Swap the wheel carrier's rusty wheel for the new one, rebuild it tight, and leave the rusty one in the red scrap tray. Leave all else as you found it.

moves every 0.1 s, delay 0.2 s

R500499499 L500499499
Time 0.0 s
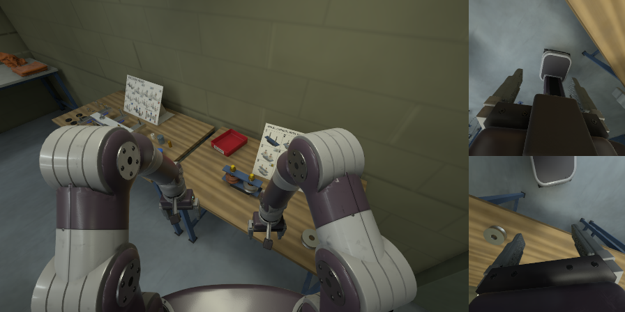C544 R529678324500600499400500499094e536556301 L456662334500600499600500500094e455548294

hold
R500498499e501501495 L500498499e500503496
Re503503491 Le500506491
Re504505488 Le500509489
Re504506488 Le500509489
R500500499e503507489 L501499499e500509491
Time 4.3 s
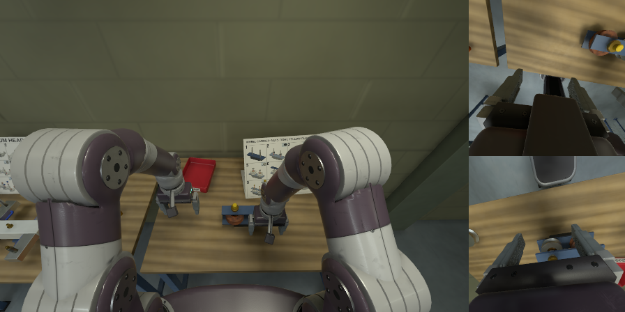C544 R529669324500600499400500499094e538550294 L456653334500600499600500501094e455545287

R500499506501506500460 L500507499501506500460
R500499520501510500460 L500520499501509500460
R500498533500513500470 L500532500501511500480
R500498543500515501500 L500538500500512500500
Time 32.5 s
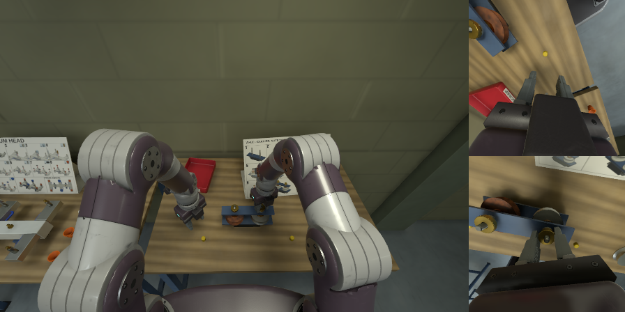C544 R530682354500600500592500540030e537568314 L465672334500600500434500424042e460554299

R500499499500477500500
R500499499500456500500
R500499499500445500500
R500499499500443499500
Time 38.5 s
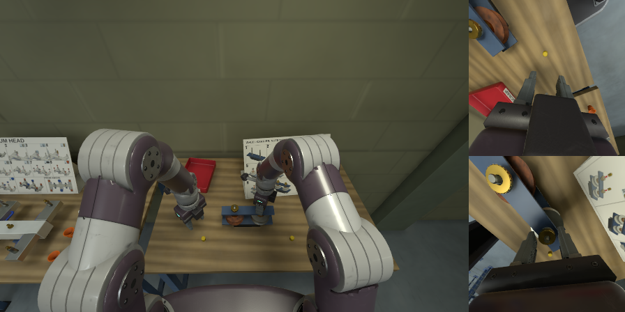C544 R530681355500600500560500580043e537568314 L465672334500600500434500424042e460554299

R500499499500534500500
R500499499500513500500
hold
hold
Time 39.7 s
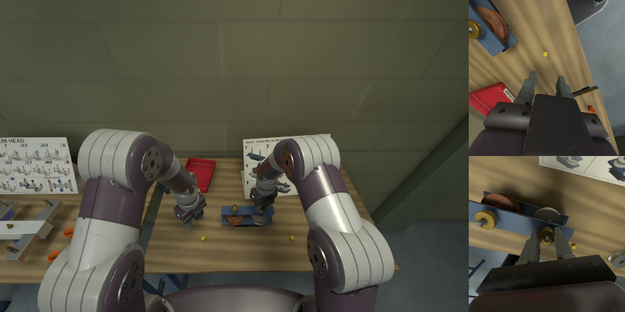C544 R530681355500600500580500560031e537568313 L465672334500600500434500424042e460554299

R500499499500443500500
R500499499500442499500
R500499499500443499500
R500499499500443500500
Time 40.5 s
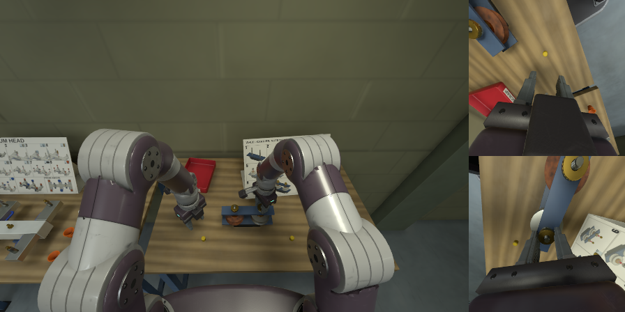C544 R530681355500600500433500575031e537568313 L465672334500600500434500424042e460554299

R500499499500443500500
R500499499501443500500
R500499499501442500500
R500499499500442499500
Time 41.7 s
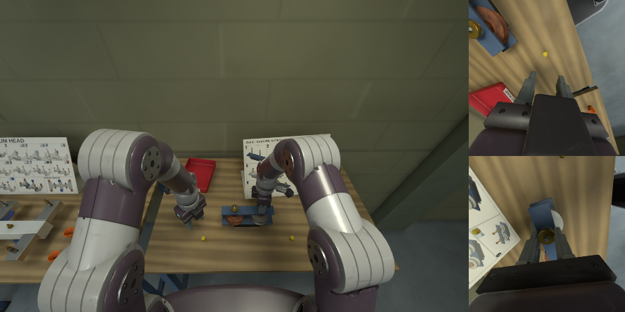C544 R530681355500600500509500400031e537568313 L465672334500600500434500424042e460554299

R500499499501443499500
R500499499500443500500
R500499499500443500500
R500499499500443500500
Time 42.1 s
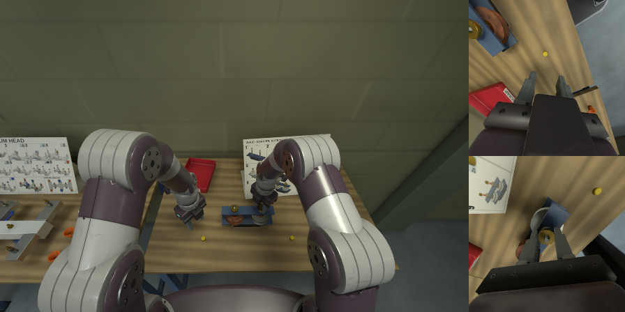C544 R530681355500600500580500440031e537568313 L465672334500600500434500424042e460554299

R500499499500455500512
R500499499501477500500
hold
hold
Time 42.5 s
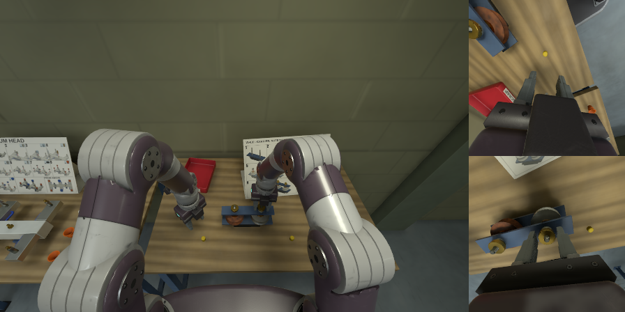C544 R530681355500600500600500497043e537568313 L465672334500600500434500424042e460554299

R500500499500512500500
R500500499500533500500
R500499499500548500500
R500499499500554500500
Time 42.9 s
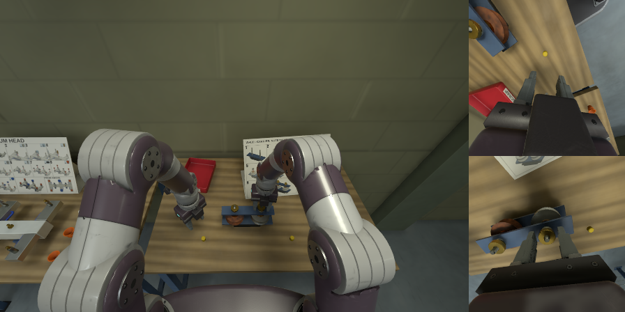C544 R530681355500600500597500477043e537568313 L465672334500600500434500424042e460554299

R500499499500554501500
R500499499500554501500
R501499499500554500500
R501499499500554500500
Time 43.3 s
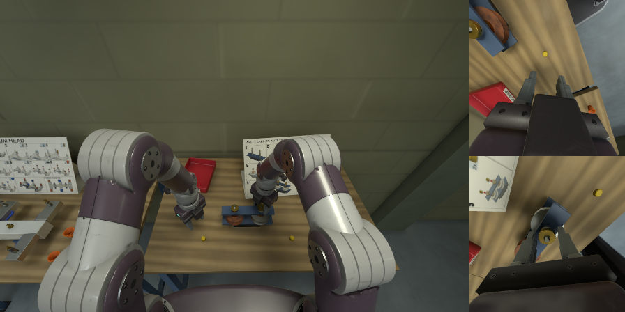C544 R530681355500600500553500415043e537568313 L465672334500600500434500424042e460554299

R500499499500554500500
R500499499500554500500
R500500499500553501500
R500500499500553501500
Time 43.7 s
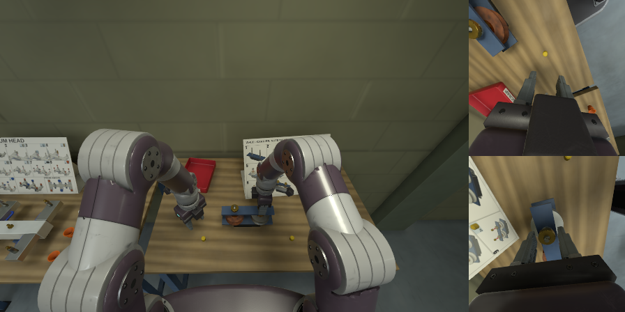C544 R530681355501600500476500403043e537568313 L465672334500600500434500424042e460554299

R500499499500554500500
R500499499500554500500
R500499499500553501500
R500499499500554501500
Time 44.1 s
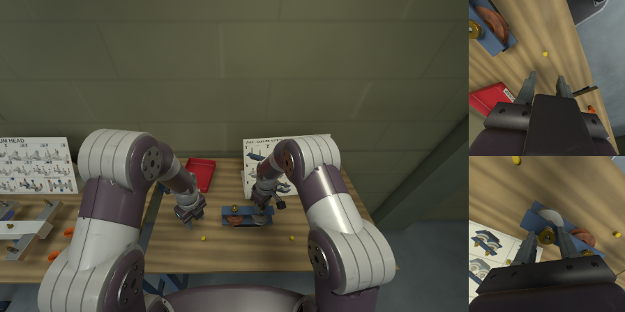C544 R530681355501600500415501448043e537568313 L465672334500600500434500424042e460554299

R500499499500554501500
R500499499500554500500
R500499498500554500500
R500499499500553501500
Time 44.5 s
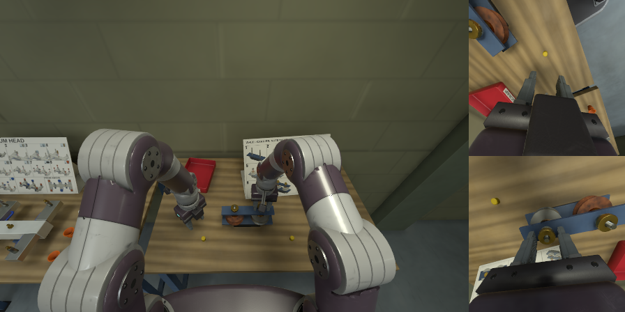C544 R530681355500600500403500524043e537568313 L465672334500600500434500424042e460554299

R500499499500553501500
R500500499500554500500
R500500499500554500500
R500499499500554501500
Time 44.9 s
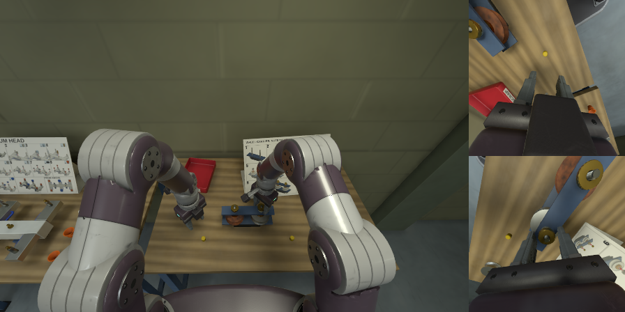C544 R530681355500600500448500585043e537568313 L465672334500600500434500424042e460554299

R500499499500554501500
R500499499500554500500
R500499499500542500500
R500499499500521500500
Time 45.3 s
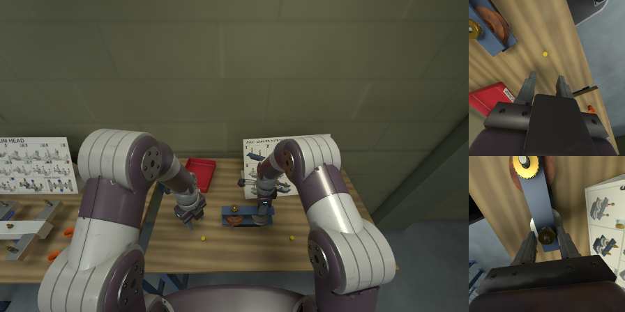C544 R530681355500600500524500597043e537568313 L465672334500600500434500424042e460554299

hold
hold
R500499499501500500460
R500499499501500500460
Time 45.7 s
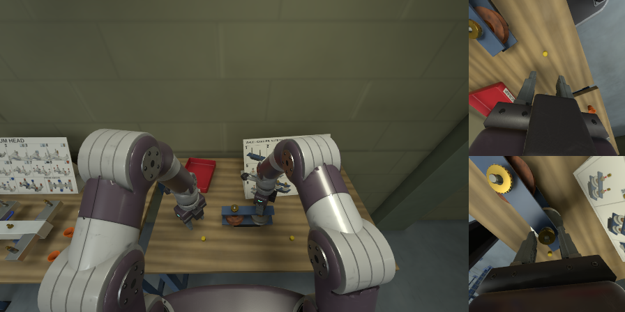C544 R530681355500600499542500591043e537568313 L465672334500600500434500424042e460554299

R500499498500500500460
hold
R500499499500496500500
R500499499500477500500
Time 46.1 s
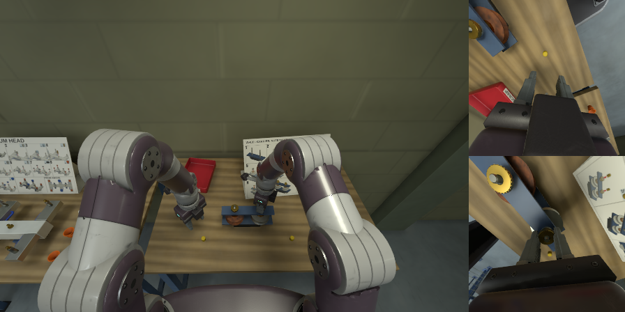C544 R530681355500600500542500591029e537568313 L465672334500600500434500424042e460554299

R500499499500457500500
R500499499500447500500
R500499499500446499500
R500498499500445499500
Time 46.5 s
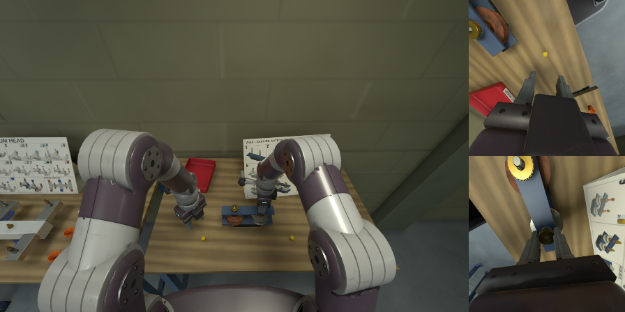C544 R530681355500600500492500600029e537568313 L465672334500600500434500424042e460554299

R500498499500445499500
R500498499500445499500
R500498499500445499500
R500498499500445499500
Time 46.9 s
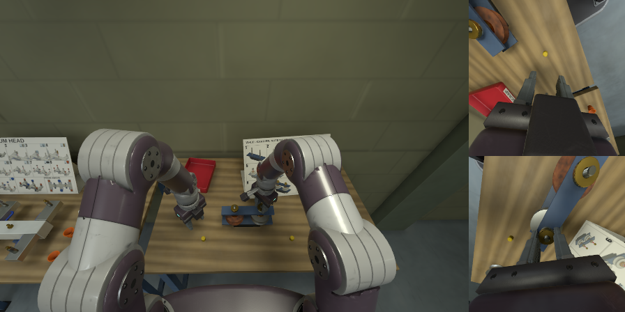C544 R530681354500600500423500564029e537568313 L465672334500600500434500424042e460554299

R500498499501445499500
R500498499501445499500
R500498499501444499500
R500497499500445499500
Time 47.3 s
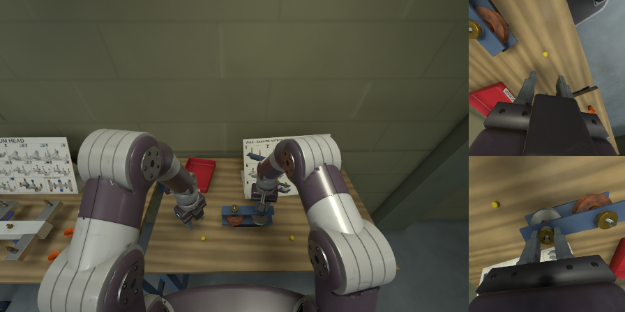C544 R530681354500600500401500488029e537568313 L465672334500600500434500424042e460554299

R500497499501445499500
R500497499501445499500
R500497499501445499500
R500497499501445499500
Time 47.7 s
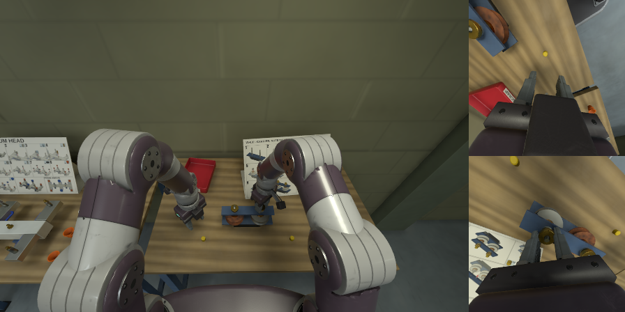C544 R530681354500600499439499420029e537568313 L465672333500600500434500424042e460554298

R500497499501445499500
R500497499501445500500
R500498499500445500500
R500499499500446500500
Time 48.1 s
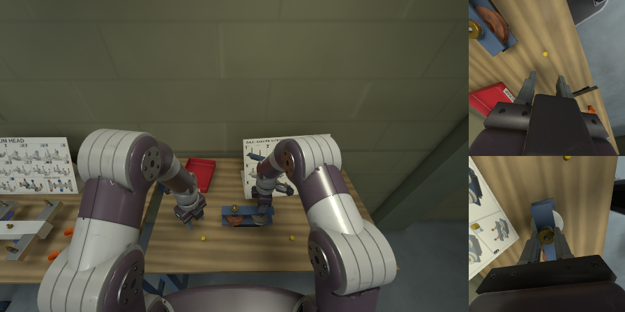C544 R530680355500600500516500401029e537567313 L465672334500600500434500424042e460554299

R500499499500449500500
R500499499501467500500
hold
hold
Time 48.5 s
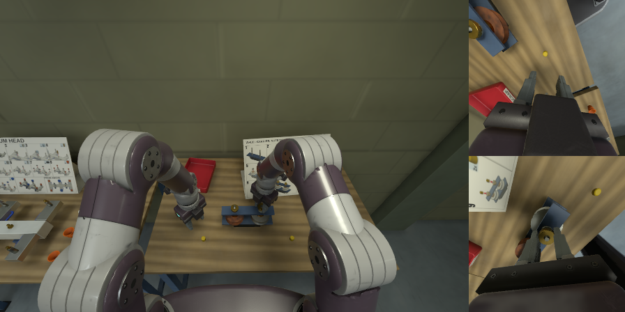C544 R530680355500600500574500433029e537567313 L465672334500600500434500424042e460554299

hold
R500486499 L508499504
R501474499500501500500 L518500510
R506474498500506500500 L531500516
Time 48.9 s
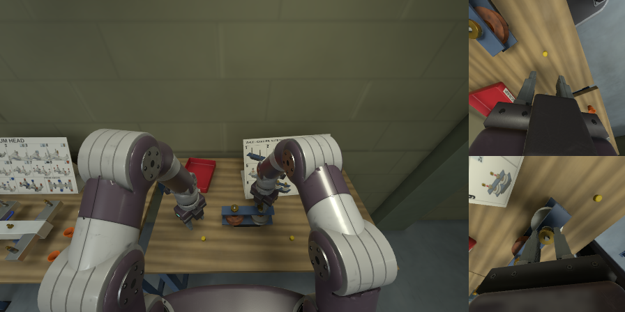C544 R530678354500600500575500434029e538566312 L466672334500600500434500425042e461554299

R512483497500512500500 L540500520
R523494496500516500500 L546500524
R533504495500517500500e516497504 L547500525e514508507
R540514494500517500500 L547502525e525518513
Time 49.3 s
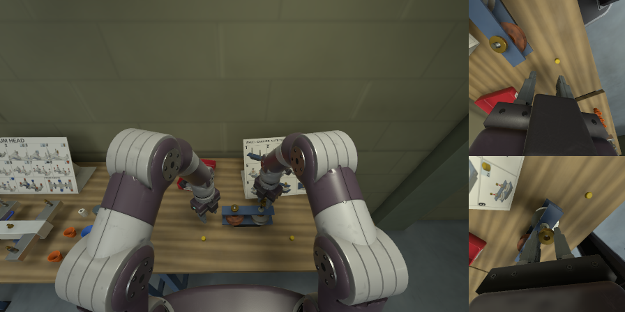C544 R535671354500600501564501424029e541561308 L481672343499600500435499424042e469558304

R543522493500517500500 L543503523e524519515
R543528493500516499500 L533504518e518517512
R541532493500514499500 L521504511e512513508
R537535493500514499500 L510502505e506507505
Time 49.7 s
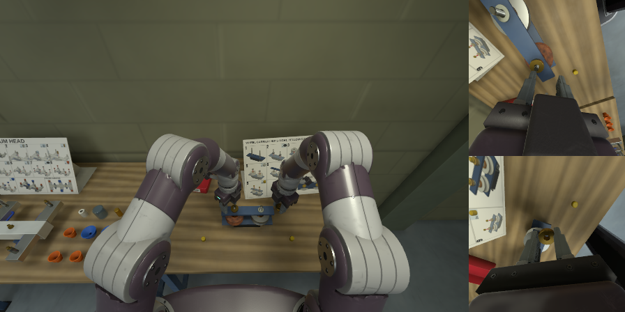C544 R552680351499600500544501410029e550565312 L498674352499600500435499424042e478566309

R534538494500514499500 L503500501e501501502
R527541495501514499500
R521542496501513499500
R513536497501511499500
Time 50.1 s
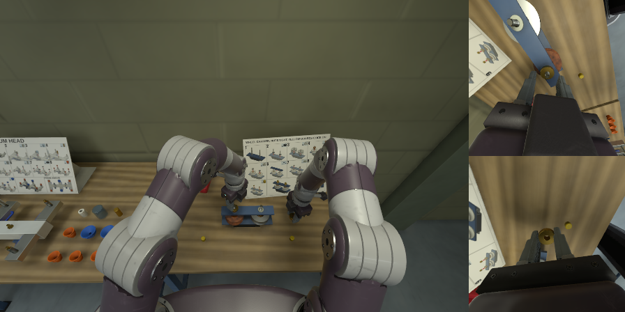C544 R566696349499600500525500403029e560576319 L501674354500600500434500424042e480567310

R506527498501508499500
R501517499501505499500
R499511499
R499505499500500500500
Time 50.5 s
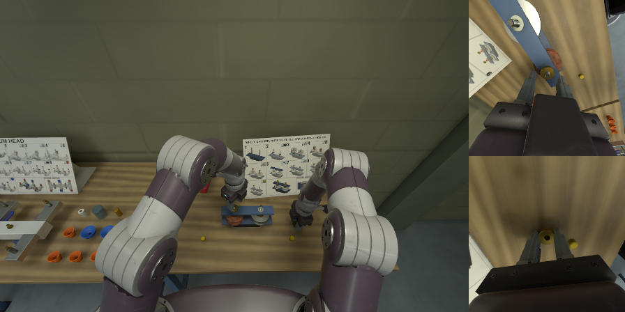C544 R570708348500600500512500401029e563586323 L501674354500600500434500424042e479567310

hold
hold
hold
hold
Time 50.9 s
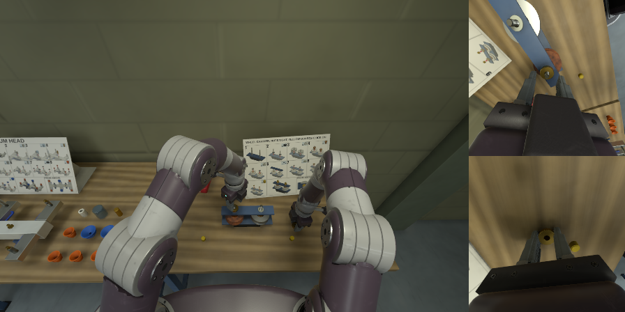C544 R570709349500600500512500401029e564587323 L501674354500600500434500424042e480567310

hold
L499499500
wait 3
L499507498
R499500500500500500514 L499514498
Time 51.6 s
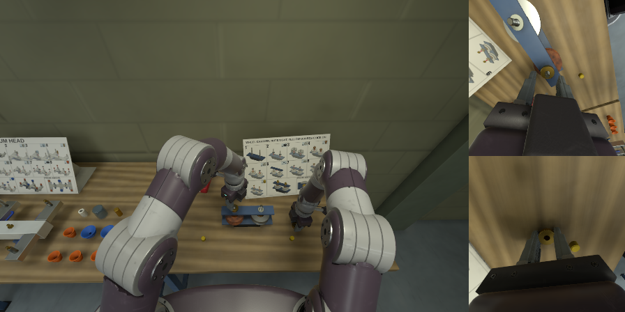C544 R570709349500600500512500401029e563587323 L501674354500600500435500424042e480567310

L499518499
L499517499
L498512498
R499497498 L499506498500500500460
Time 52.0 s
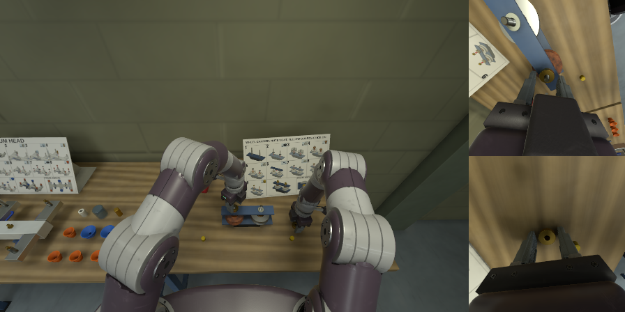C544 R570710349500600500512500401043e563588323 L501680354500600500434500424042e481571312

R499489498 L499501499500500500460
R500480499501500500513 L499500499500500500490
R501467498500501500500 L499500499500500500490
R503456496500503500500 L499500499500496500490
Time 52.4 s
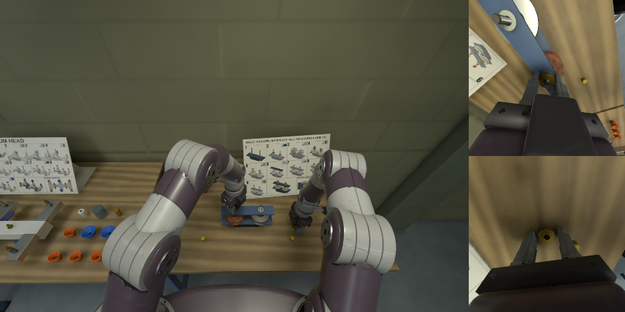C544 R570707349500600500512500401044e563584322 L501683354500600500434500424031e481572313

R506451493500504500500 L499500499500478500500
R508449490499504500500 L499500499500458499500
R509451489499504500500 L499500499500448499500
R510455488499504500500 L499500499500446499500
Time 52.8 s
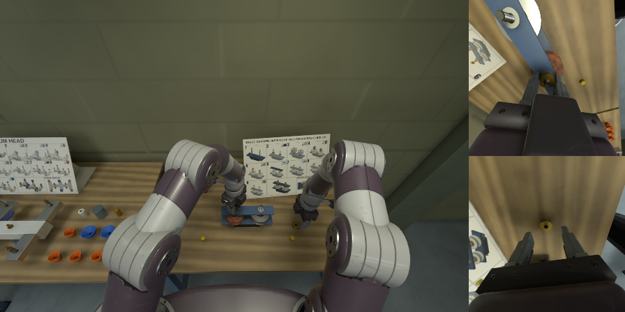C544 R572689347500600501508501400056e563568313 L500683354500600500452500412031e481572313

R508466490499504500500 L499500499500446500500
R505477493499504500500 L499500499500446500500
R502488496 L499500500500446499500
L499500500500445499500
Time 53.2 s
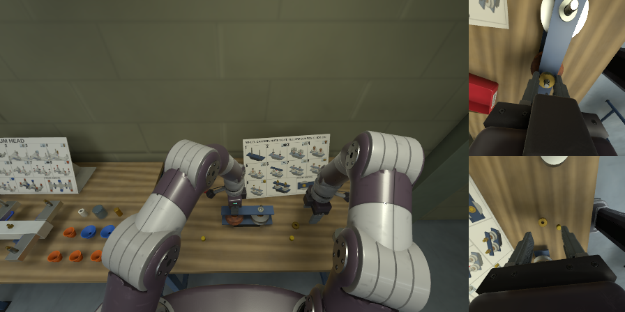C544 R576673343500600501502501400056e563558303 L500683354500600500528500404031e481572313

L499500500500445499500
L499500500500446499500
L499500500500446499500
L499500500500446499500
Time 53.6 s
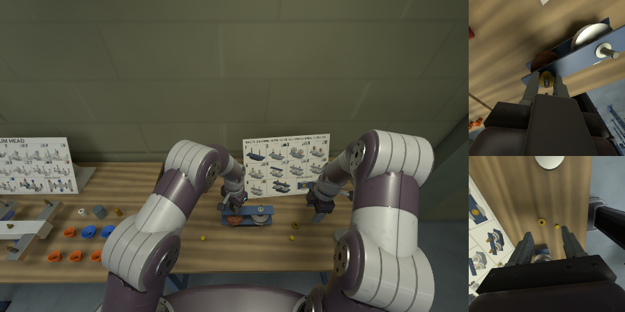C544 R576671343500600500501500400056e562558303 L500683354499600500588501453031e481572313

L499500500500446499500
L499500500500446499500
L498500500500446499500
L498500500500446499500
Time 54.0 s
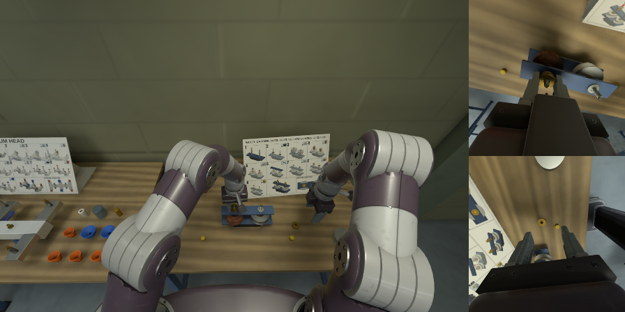C544 R576671342500600500501500400056e562558303 L500683354499600500596501529031e481572313

L498500500500446499500
L498500500501446499500
L498500500501446499500
L498500500501446499500
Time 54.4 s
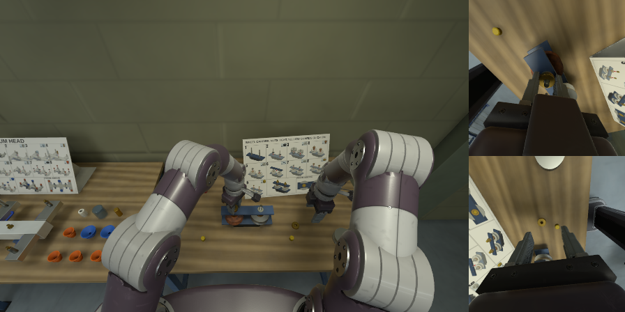C544 R576671342500600500501500400056e562558303 L500683354499600499546501589031e481572313

L497500500501445500500
L497500499500446500500
L497500499500446500500
L498500499500449500512
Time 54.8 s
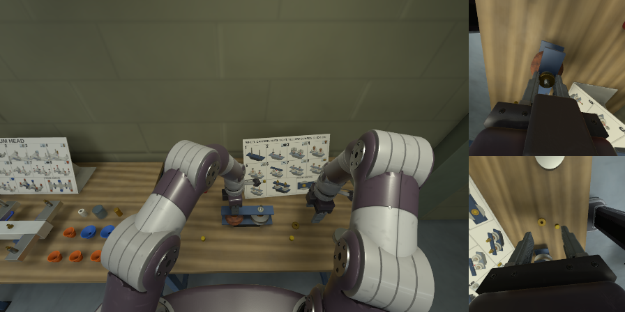C544 R576671342500600500501500400056e562558303 L501683354500600500469500595031e480572313

L498500499500467500500
hold
hold
hold
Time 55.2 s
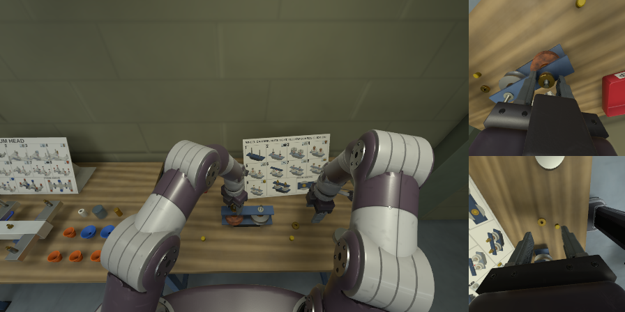C544 R576671342500600500501500400056e563558302 L501683354500600500422500562043e481572313

hold
L499499499500504500500
L499499499500523500500
L499499499500544500500
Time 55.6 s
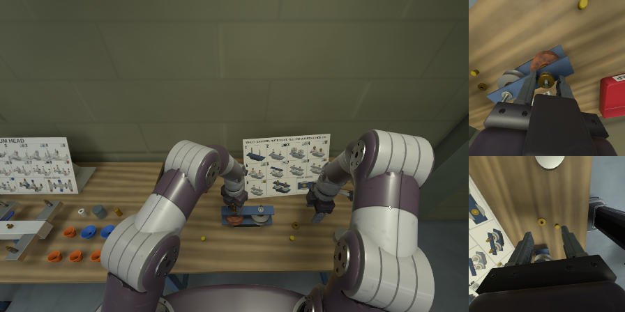C544 R576671342500600500501500400056e563558302 L501683354500600500422500563043e481572313

L499499499501555500500
L499499499501557500500
L499499499500557500500
L499499499500557500500
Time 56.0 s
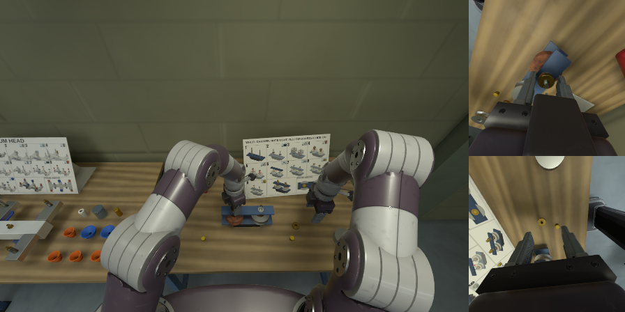C544 R576671342500600500501500400056e563558302 L501683354500600500474500597043e481572313

L499499499500557500500
L499499499500557500500
L499499499501557500500
L499500499501557500500
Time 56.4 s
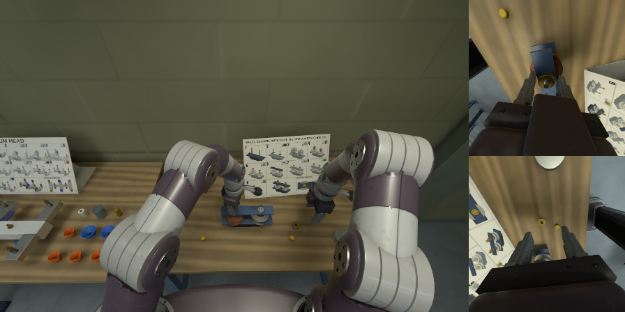C544 R576671342500600500501500400056e563558302 L501683354500600500554500584043e481572313

L499499499500557501500
L499499499500557501500
L499499499500557500500
L499500499501557500500
